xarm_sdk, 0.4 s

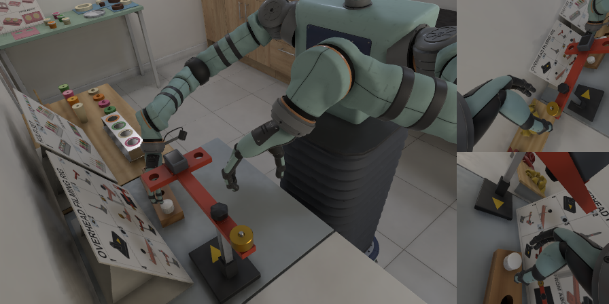R 578 -185 110, 0 0 -100, 73 68 0, 60, tips 12 2 105, 20 75 106, 5 75 106. L 539 171 383, 0 0 -100, -88 48 0, 64, tips 13 -1 104, 20 -78 106, 5 -78 105. Base. Camera 796 450 761, -45 -62 -64, -76 65 -9
right.set_servo_cartesian([577.9, -185.3, 110.1, -179.8, 0.0, 133.2])
right.set_gripper_position(635)
right.move_thumb(12.2, 2.4, 104.8)
right.move_index(19.9, 75.4, 105.7)
right.move_middle(5.0, 75.0, 105.6)
left.set_servo_cartesian([539.3, 170.6, 382.6, 180.0, 0.1, -118.9])
left.set_gripper_position(679)
left.move_thumb(13.1, -0.7, 104.4)
left.move_index(20.4, -77.5, 105.7)
left.move_middle(5.3, -77.7, 105.1)
base.move(0.0, 0.0, 0.0)

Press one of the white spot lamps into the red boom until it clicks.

right.set_servo_cartesian([577.9, -182.5, 92.0, -180.1, 0.0, 135.1])
right.set_gripper_position(636)
right.move_thumb(12.3, 2.1, 104.8)
right.move_index(19.9, 75.1, 105.7)
right.move_middle(5.0, 75.2, 105.7)
left.set_servo_cartesian([539.3, 170.8, 382.5, 180.0, 0.1, -119.0])
left.move_thumb(13.1, -0.6, 104.4)
left.move_index(20.3, -77.7, 105.7)
left.move_middle(5.2, -77.9, 105.1)
base.move(0.1, 0.2, 0.0)
